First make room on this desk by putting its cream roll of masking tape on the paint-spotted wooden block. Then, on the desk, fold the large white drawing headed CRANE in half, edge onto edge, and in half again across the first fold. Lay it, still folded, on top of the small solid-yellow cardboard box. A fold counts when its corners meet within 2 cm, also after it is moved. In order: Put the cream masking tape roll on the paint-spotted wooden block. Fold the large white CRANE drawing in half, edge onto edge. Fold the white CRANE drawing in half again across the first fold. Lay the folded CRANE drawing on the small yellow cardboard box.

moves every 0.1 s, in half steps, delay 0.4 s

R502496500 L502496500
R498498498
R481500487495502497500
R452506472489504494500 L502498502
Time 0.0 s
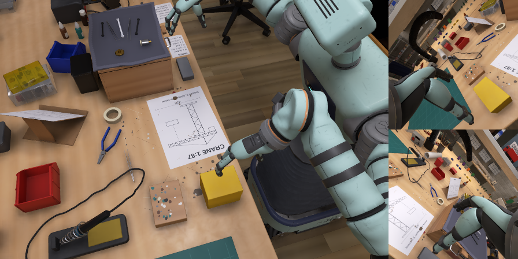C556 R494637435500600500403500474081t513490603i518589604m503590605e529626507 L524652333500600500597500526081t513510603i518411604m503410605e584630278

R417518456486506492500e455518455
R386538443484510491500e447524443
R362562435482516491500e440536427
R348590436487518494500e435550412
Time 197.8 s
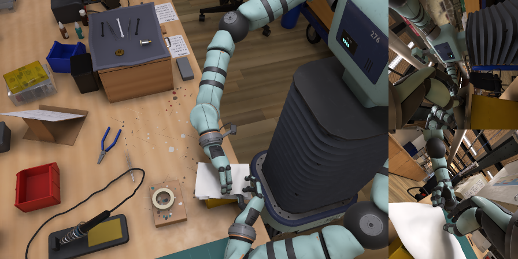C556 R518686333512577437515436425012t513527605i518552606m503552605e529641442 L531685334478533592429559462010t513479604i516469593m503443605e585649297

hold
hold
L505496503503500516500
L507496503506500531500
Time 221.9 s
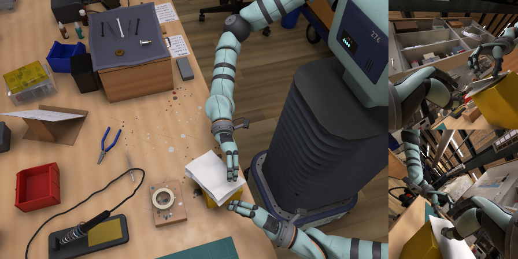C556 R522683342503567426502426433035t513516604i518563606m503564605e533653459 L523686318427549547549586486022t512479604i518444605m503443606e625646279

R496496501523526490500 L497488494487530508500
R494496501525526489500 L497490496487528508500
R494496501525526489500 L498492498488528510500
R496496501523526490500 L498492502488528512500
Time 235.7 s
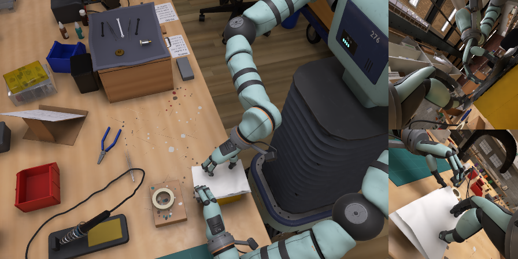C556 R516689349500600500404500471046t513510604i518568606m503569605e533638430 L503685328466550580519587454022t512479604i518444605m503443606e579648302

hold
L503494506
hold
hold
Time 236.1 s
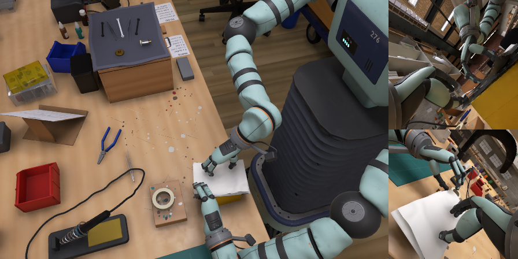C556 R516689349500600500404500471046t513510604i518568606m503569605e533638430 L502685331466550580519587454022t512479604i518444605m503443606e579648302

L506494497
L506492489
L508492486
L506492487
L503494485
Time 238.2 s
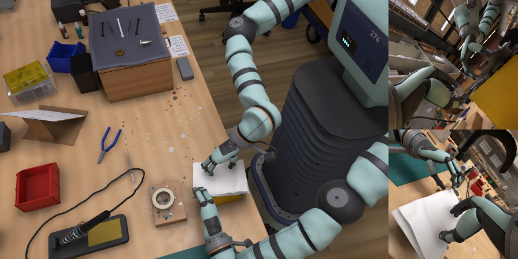C556 R516689348500600500404500471046t513510604i518568606m503569605e533638430 L502688329467550580520587454022t512479604i518444605m503443606e575649308

L503488516
L504488513
L504492509
hold
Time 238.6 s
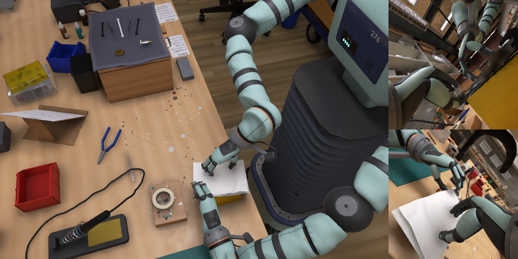C556 R516689349500600500404500471046t513510604i518568606m503569605e533638430 L501687332467550580520586454022t512479604i518444605m503443606e577649304

hold
hold
hold
hold
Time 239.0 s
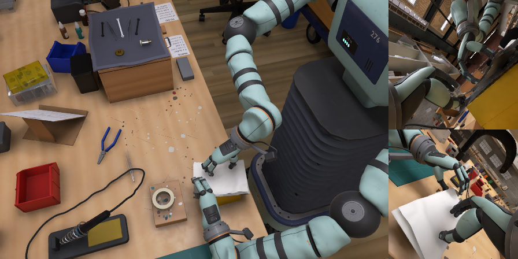C556 R516689348500600500404500471046t513510604i518568606m503569605e533638430 L501686334467550580520586454022t512479604i518444605m503443606e579648303

hold
L503496504
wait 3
Lt500495501m500504501
Lm500507497
Lt501495500m500507497
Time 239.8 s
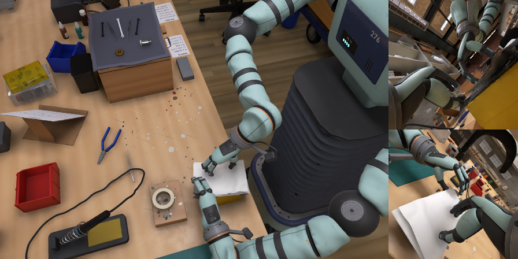C556 R516689349500600500404500471046t513510604i518568606m503569605e533638430 L501686334467550580520586454022t512479604i518444605m503443606e578648303

Lt501493500m500507497
Lm500507497
Lm500506497
Lm501506496
Lm501506497
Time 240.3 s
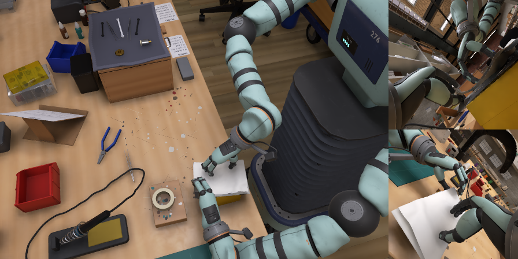C556 R516689349500600500404500471046t513510604i518568606m503569605e533638430 L501686334467550580520586454013t513473605i518444605m503451603e578648303

hold
Lm500504498
hold
hold
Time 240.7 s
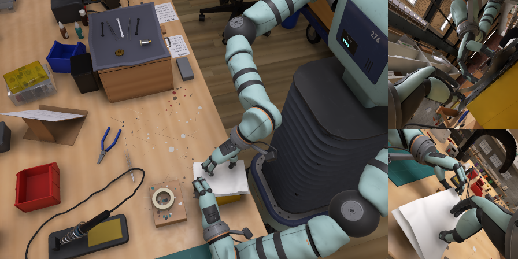C556 R516689349500600500404500471046t513510604i518568606m503569605e533638430 L501686334467550580520586454006t513469605i518444605m504458599e578648303

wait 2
L503496504502500498500
L502496502506500487500
L502494502510500476500
L503494504513500469500
L501494504514500467500
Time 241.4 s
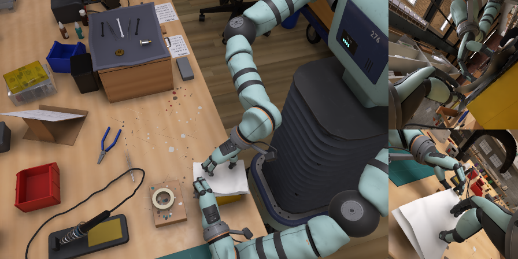C556 R516689348500600500404500471046t513510604i518569606m503569605e533638430 L501686334467550580520587454004t513470605i518444605m504462598e578649303

L500494502514500467500
L502496502513500469500
L503496504513500469500
L503496504512500467500
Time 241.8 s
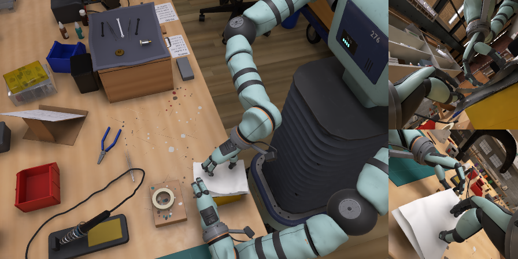C556 R516689348500600500404500471046t513510604i518569606m503569605e533638430 L501686334478548585539584462004t513470605i518444605m504462598e577649304

L502496502512500467500
L502496502514500467500
L503496504515500469500
Ri500500499 L503496504513498469500
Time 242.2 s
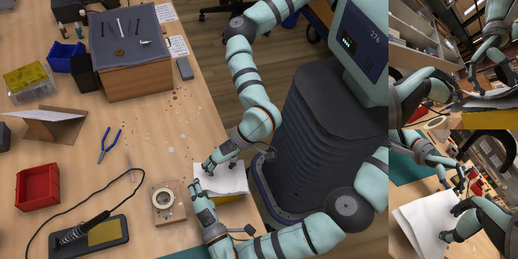C556 R516689349500600500404500471046t513510604i518569606m503569605e533638430 L501686334489544589559575470005t513470605i518444605m504462598e577649305

L503498504512498467500
L505498503513500469500
L505496503507500482500
hold
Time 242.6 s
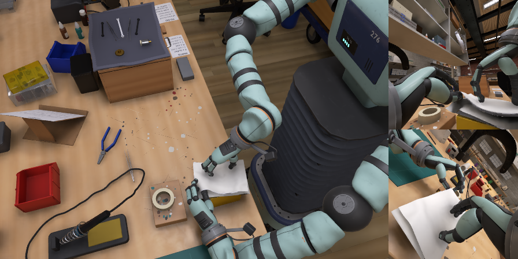C556 R516689349500600500404500471046t513510604i518569605m503569605e533638430 L501686334499535594576561478005t513470605i518444605m504462598e577649305

L503494504500500500500
Ri499500501
hold
Lt499504499i500504500m499484508
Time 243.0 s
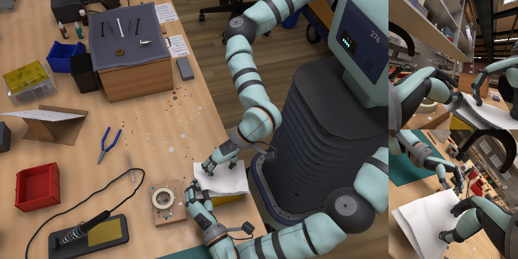C556 R516689349500600500404500471047t513510604i518569605m503569605e533638430 L501686334503529596584551481005t513470605i518444605m504462598e577649305

Lt499509499i500499500m499476509
Lt499509499i500499500m500477508
Ri501500500 Lt500506500m500492502
L505494503498500502500t500502500m500501499
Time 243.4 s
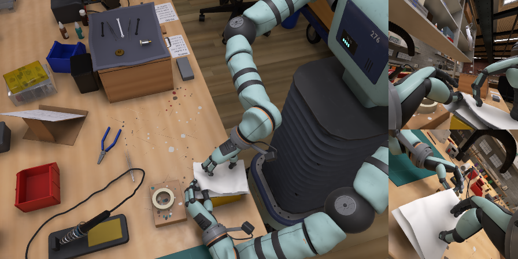C556 R516689349500600500404500471047t513510604i517569605m503569605e533638430 L501686334504529596584551481006t513470605i518444605m504459599e577649305

L506492497494500511500
L508492490490500522500m500503499
L514490485489500526500
L515490483488498524500m500501500
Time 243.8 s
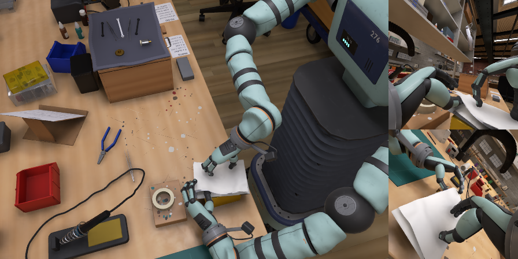C556 R516689349500600500404500471046t513510604i518569606m503569605e533638430 L501686334503530595584552481024t512479604i518443605m503441606e577649305

L517490483488498524500
L519490480488498523500
L517490481488498523500
R500494502 L515488483488498523500
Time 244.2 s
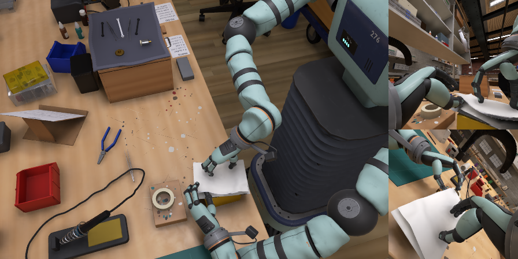C556 R516689349500600500404500471046t513510604i518569606m503569605e533638430 L503685330497537593574564477022t512479604i518443605m503443605e579648302

R500478502 L506482487486498523500
R503458504 L497476492484498523500
R501444508e488470502 L489470494482496526500
R501438514500498500500e483466509 L486468492481496528500
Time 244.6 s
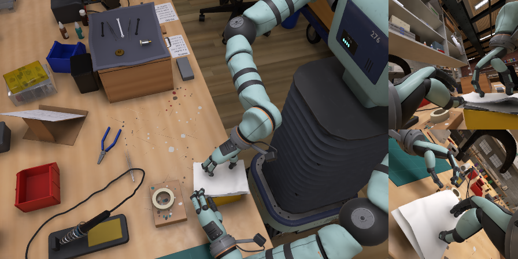C556 R516689348500600500404500471046t513510604i518569606m503569605e533638430 L505684325488544589562573472022t512479604i518443605m503443605e583647297

R499442531498494502500 L485470497479496528500
R498454547499490506500 L482474501478496526500
R498462557497488509500 L475478511478496526500
R497470564496484509500 L469482520478494526500
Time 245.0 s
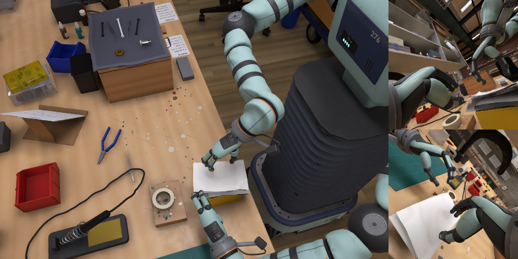C556 R516678350500600499404500470047t513510604i518569606m503569605e530632432 L502679323476552582548580463022t512479604i518443605m503443605e584643294

R498474565496482509500 L466486524476494527500
R498474565497482509500 L467490528476494527500
R499476559497486509500 L470492526480494524500
R498480547497488507500 L475492521483496519500
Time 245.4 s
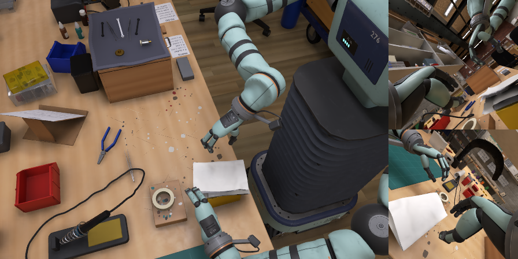C556 R515670361494600497408493462047t513510604i518569606m503569605e525630445 L496676324462559571533581451022t512479604i518443605m503443605e583640293

R501488526499492504500 L488494514490498510500
R502494510
L502496502
hold
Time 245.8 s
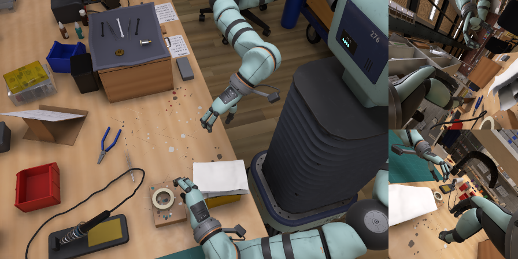C556 R514666373488599493414486451047t513510604i518569606m503569605e522629460 L489675328449561560521577439022t512478604i518443605m503443605e581640295

R500498502
hold
R501510496502508498500
R498532480503520491500
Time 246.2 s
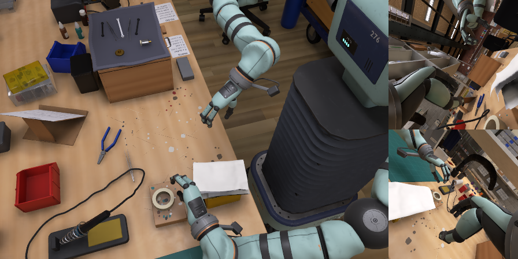C556 R514665374488599493414486450047t513510604i518569606m503569605e522628462 L488675329448562559520576438022t512478604i518443605m503443605e580640295

R496550468504528487500
R498558464506532487500
R498560464506530489500
R497560470503522491500 L503496504498500502500
R498558480501514494500e516524467
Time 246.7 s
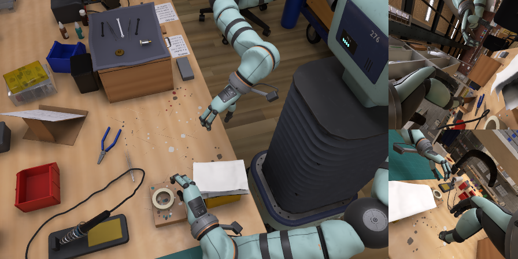C556 R514671371491600495409490459047t513510604i518569606m503569605e524632454 L488675329448562559520576438022t512478604i518443605m503443605e580640295

R501552494e513520483 L503494504500500500500
R501536496
R503514491
R504500487
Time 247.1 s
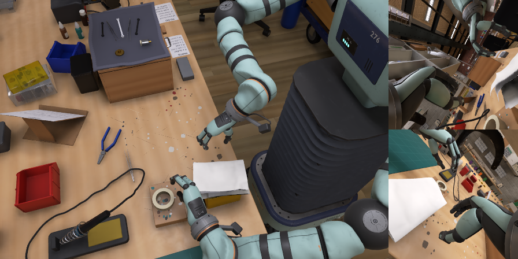C556 R513684363500600500403500477047t513510604i518569606m503569605e528638443 L488675329448562559519576438022t512479604i518443605m503443605e581640295

R503496485
R503496483
R503496483
R503496485 L503496504
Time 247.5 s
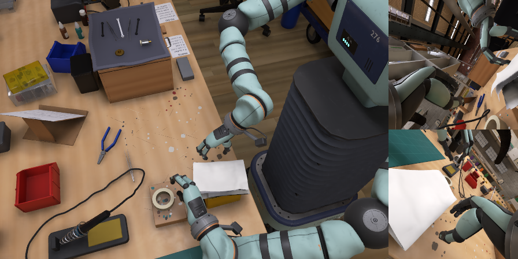C556 R513691361500600500402500479047t513510604i518569606m503569605e529640441 L488675329448562559520576438022t512478604i518443605m503443605e580639295

R503496485
R503496485
R503496485
R500492500
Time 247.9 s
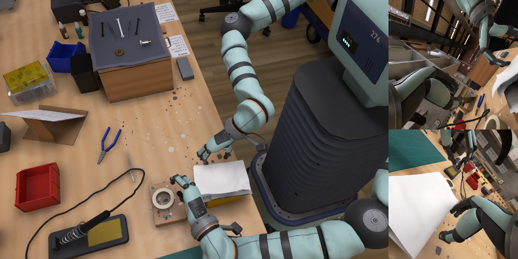C556 R513691357500600500402500478047t513510604i518569606m503569605e531640437 L488675329448562559520576438022t512478604i518443605m503443605e580640295

R498486521
R501474538498496502500
R508458545497490507500
R514448546496484509500
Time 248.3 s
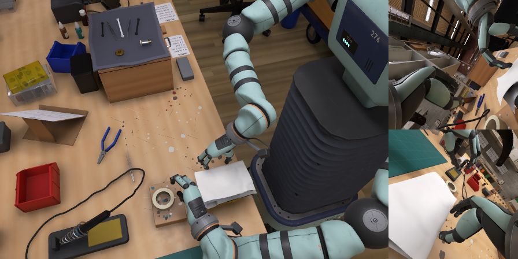C556 R514691354500600500402500478047t513510604i518569606m503569605e532639434 L488675329448562559520576438022t512478604i518443605m503443605e580640295

R518446545496478511500e476474557
R519446547496478511500
R519444547496478511500
R518446543498478511500
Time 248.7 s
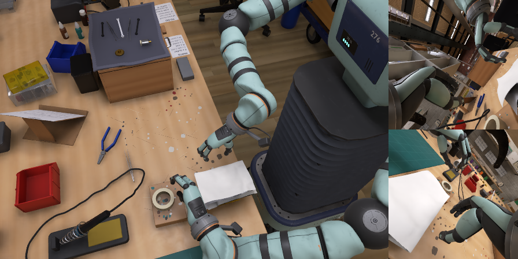C556 R514685361497600498404496473047t513510604i518569606m503569605e527637445 L488675329448562559520576438022t512478604i518443605m503443605e580640295

R515454538498482511500
R511468526497486507500
R506484513
hold
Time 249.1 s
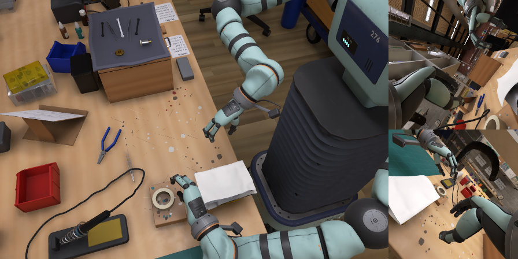C556 R518673371489599494410487458047t513510604i518569606m503569605e523632457 L488675329448562559520576438022t512479604i518443605m503443605e581640295

hold
hold
hold
R502498479502504498500t500495500i500506500m500505500
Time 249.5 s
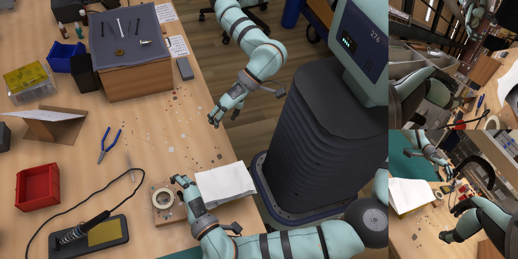C556 R519668375485599491415483451047t513510604i518569606m503569605e523630462 L488675329448562559520576438022t512478604i518443605m503443605e580640295

R502502457503508495500t500489500i500511500m500511500
R500504445503510493500t500484500i500516500m500516500
R502504445503512493500t500486500i500510500m500513500
R502502445503512493500i500507499
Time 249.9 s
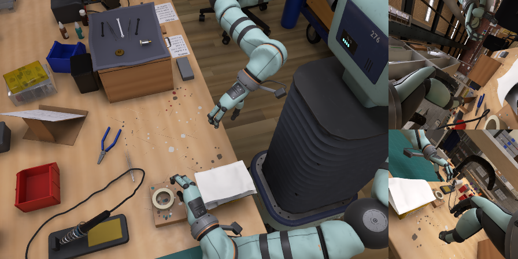C556 R519668375486599491414483451047t513510604i518569606m503569605e523630460 L488675329448562559520576438022t512478604i518443605m503443605e581640295

R501504447503510493500
R501504447503510493500
R501504447503510493500
R503506447503510493500
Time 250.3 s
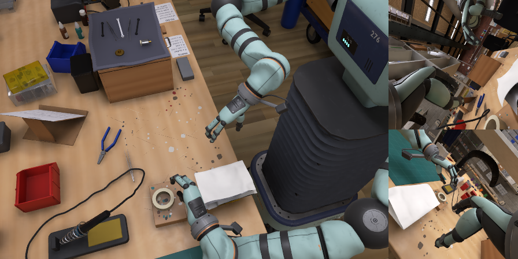C556 R519670362490599496410489458078t513493604i518584606m503585605e525630445 L488675329448562559520576438022t512478604i518443605m503443605e581640295

R501510449501508494500
R501516451501506494500
R499520451501506494500
R500524453501506494500e533496447
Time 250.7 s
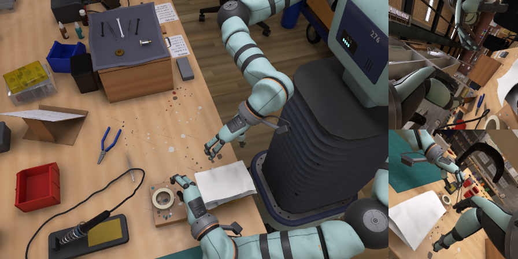C556 R519671350496600499406496465081t513492604i518586605m503586605e530630431 L488675329448562559520576438022t512478604i518443605m503443605e581640295

R499528460499504496500e532490452
R499530474e522490465
R500532488498500500500e515492479
R502526498e508496488
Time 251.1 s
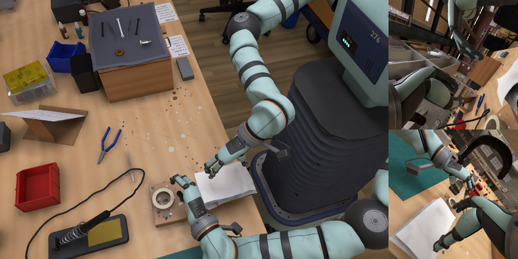C556 R519676339502600501404502471081t513492604i518586605m503586605e536629419 L488675329448562559520576438022t512478604i518443605m503443605e581640295

R501516504e503498493
R501514504e503498495
R501512504e505498493
R503508504e505498493
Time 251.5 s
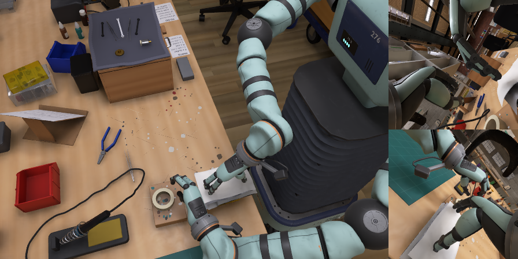C556 R519684333503600502404503472081t513492604i518586605m503586605e540628414 L488675329448562559520576438022t512478604i518443605m503443605e581640295

R503506504e503496491
R502504502e503494493
Re503494493
R501496504
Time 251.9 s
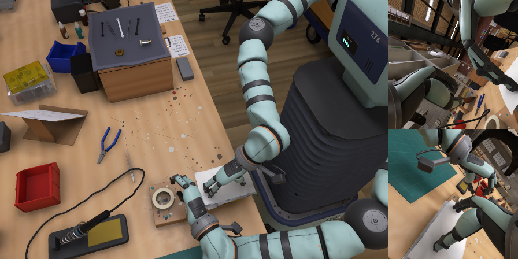C556 R519687333503600501404503472081t513492604i518586605m503586605e540627413 L488675329448562559520576438022t512478604i518443605m503443605e580639296

hold
R503494504
R502492502e503490493
R500492502
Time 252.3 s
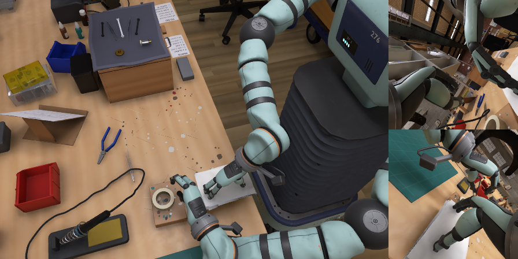C556 R519689333503600501404503472081t513492604i518586605m503586605e540625413 L488675329448562559520576438022t512478604i518443605m503443605e580640295

R501490504
R503488504
R503488504
R503488504
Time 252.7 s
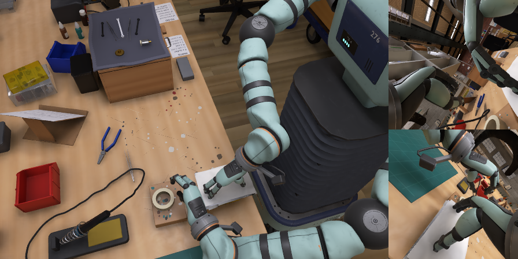C556 R519688333503600501404503472081t513492604i518586605m503586605e540623412 L488675329448562559520576438022t512478604i518443605m503443605e581640295

R503486504
R500486502
R500486502
R503482504
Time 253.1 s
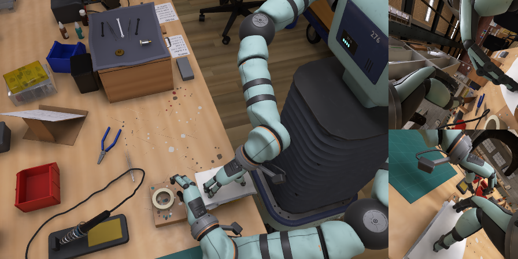C556 R519686333503600501404503472081t513492604i518586605m503586605e540622413 L488675329448562559520576438022t512478604i518443605m503443605e581640295

R503476504
R503466504
R501458508
R501456526500500502500
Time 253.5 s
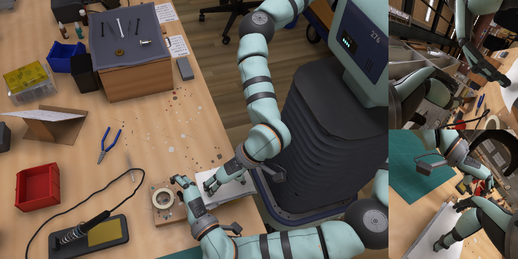C556 R519684333503600501404503472081t513492604i518586605m503586605e539621413 L488675329448562559520576438022t512478604i518443605m503443605e581640295

R502458544499496504500
R503470562497492505500
R503482573497490507500
R503488575497488509500
